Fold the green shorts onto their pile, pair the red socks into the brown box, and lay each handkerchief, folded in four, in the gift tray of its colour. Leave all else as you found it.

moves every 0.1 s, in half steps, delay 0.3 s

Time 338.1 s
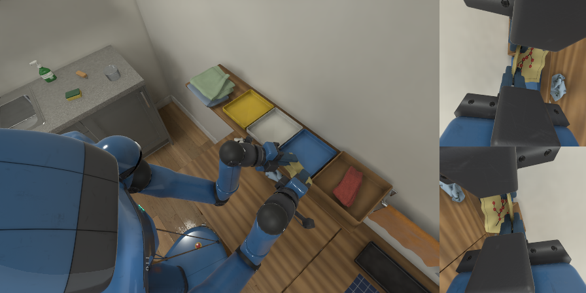C557 R552664325557543570543412519007e503716269 L547664338588545511457588481007e478715330

B500502502
B499510509
B497522521
B495533532
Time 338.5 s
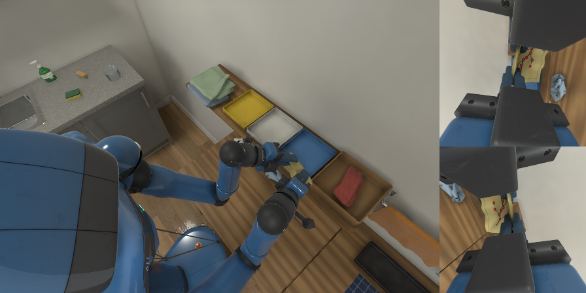C557 R552664325557543570543412519007e503716269 L547664338588545511457588481007e478715330

B493542541
R490498513 L490498513498500498500 B492547546
L493498505 B492548547
B493544544
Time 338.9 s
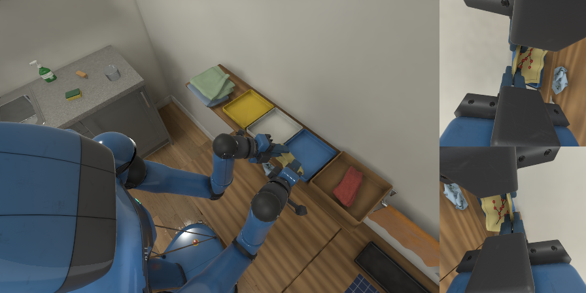C557 R545664339553543573542412521007e499716281 L539664351587546516458588479007e469715340

B494537537
B495527528
B497515516
hold
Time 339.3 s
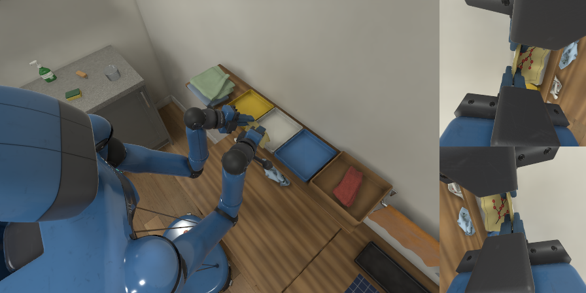C557 R520664375543543580538412527007e484716309 L512664387585545528462588472007e446716364

hold
hold
hold
hold
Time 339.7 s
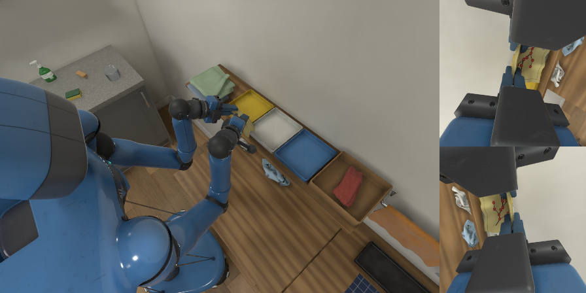C557 R509664387538543582536412529007e477716319 L500664398583545532464589470007e436716371

hold
hold
hold
hold
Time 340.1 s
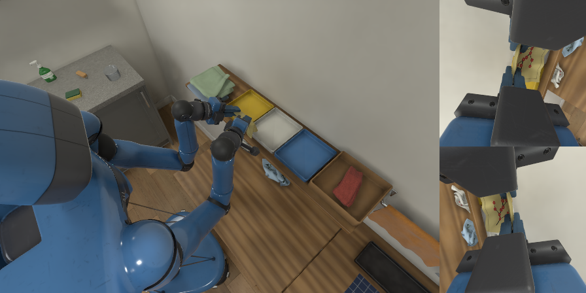C557 R510664385538543582537412529007e477716319 L502664396583545533464588471007e437716371

hold
hold
hold
hold
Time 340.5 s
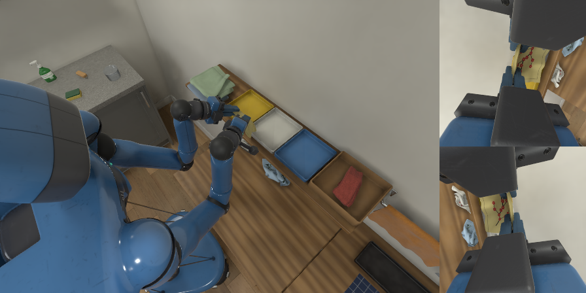C557 R510664385538543582537412529007e477716319 L502664397583545533464588471007e437716371

hold
hold
R503500510 L503500510
R505500527 L505500527500500502500
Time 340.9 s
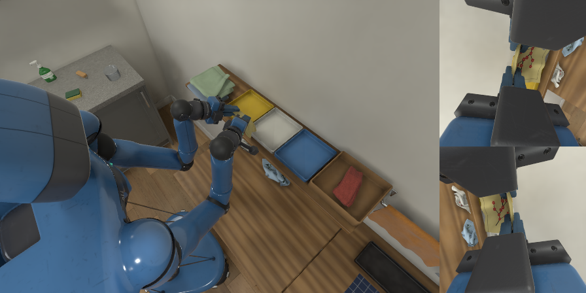C557 R510664386538543582537412529007e477716319 L502664397583545533464588471007e437716371

R508500543498500502500 L506500543498500502500
R511502556497500504500 L511502556498500502500
R513502558497498504500 L514504560497500504500
R515500556 L517502559
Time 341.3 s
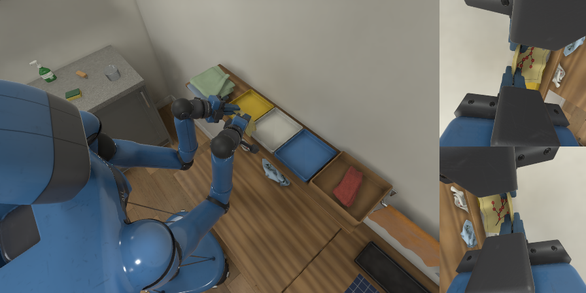C557 R511664388538543582537412529007e477715320 L502664399583546533463588471007e437715373

R519502555500500502500 L517500557498498502500
R521502553499500504500 L519502555497498504500
R523502553497500504500 L521502553
R525504554 L523504553498500502500
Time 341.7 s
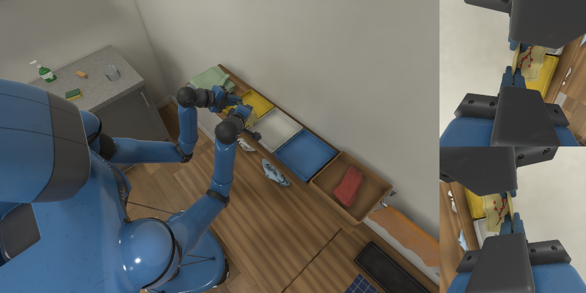C557 R514665401536545581538413531007e477711324 L505665412582548532461587469007e436713381

R525506554498500502500 L525506554497500504500
R526508552497500504500 L528510552497500504500
R528512550497500504500 L528514550497500504500
R530516548497500504500 L528516548497500504500
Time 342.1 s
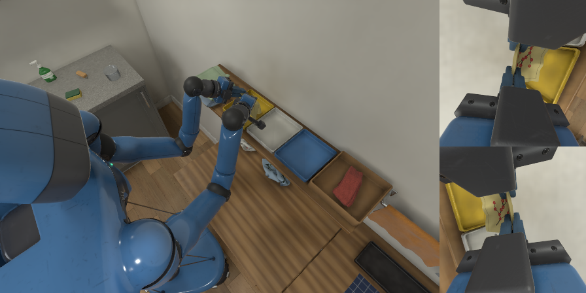C557 R519665413535547581541415533007e479706329 L510665424580550531459585467007e436709387

R530520546497500504500 L528518546
R531520542499500504500 L528518546498498502500
R526516534500500502500 L524516535
R519512523498500502500 L517512522498500502500
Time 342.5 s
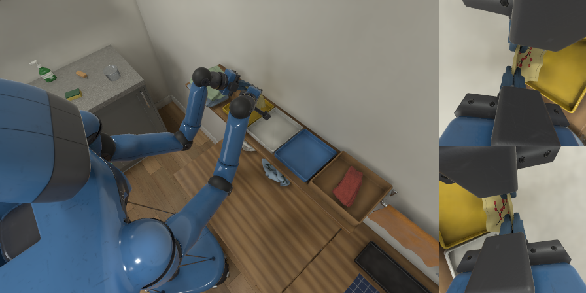C557 R525668425534551579543417535007e481700332 L517669436579554530456583465007e436705393

R511512511 L510512513
R507514507500500502500 L505514507500500502500
R503522504497500504500 L504520503497500504500
R504526503497500504500 L504524503497500504500
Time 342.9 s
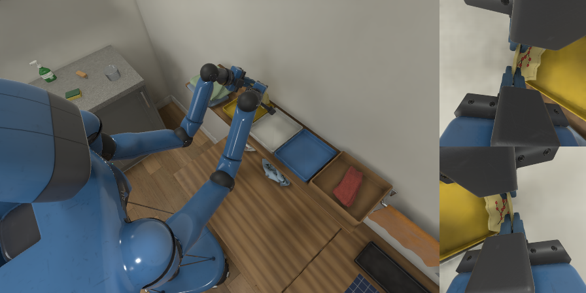C557 R530672433533553579545418536007e483695334 L522672444578556529455582464007e437702395

R504528501497500504500 L502528502497500504500
R502528500497500504500 L500530500497500504500
R498526498495500505500 L497528496495500505500
R493526493495500505500 L493526493495500505500
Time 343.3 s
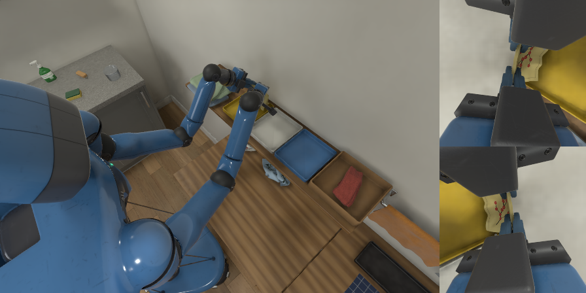C557 R532677434531554578546420537007e484696334 L523677445577558528453580463007e436703395

R487524490495500505500 L489524491495500505500
R485522488495500505500 L485522488495500505500
R484520486495500505500 L484520486495500505500
R482520486495500505500 L484520486495500505500
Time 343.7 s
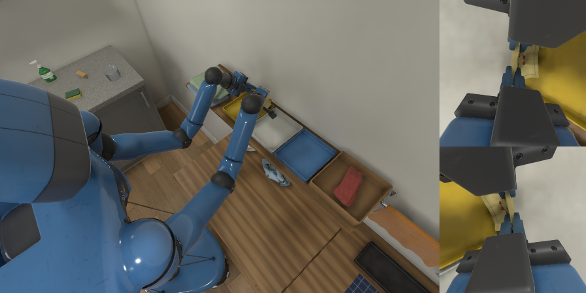C557 R531683433529558576549423540007e483697333 L523683445574561527450577460007e435705394

R481520487495500505500 L484518486495500505500
R482518486 L482518486497500506500
R480516485497500504500 L482516486497500504500
R480518485497500506500 L482516484497500504500
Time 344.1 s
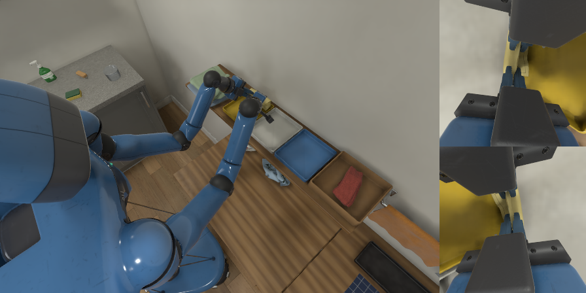C557 R528688431527561574553426542007e482700331 L519688442572565524447574458007e434707393

R480514485497500504500 L480516483497500504500
R480514483496500503500 L480516483496500503500
R480514483496500503500 L480514483495500505500
R482514486497500504500 L480512485497500506500
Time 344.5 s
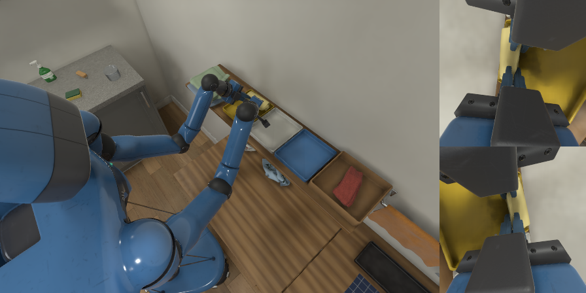C557 R524692427525564573555429544007e480704329 L515692439570568523445571456007e432710391

R484514486497500504500 L482512486497500504500
R487510488497500504500 L487510488497500504495
R493504493 L493504493
hold
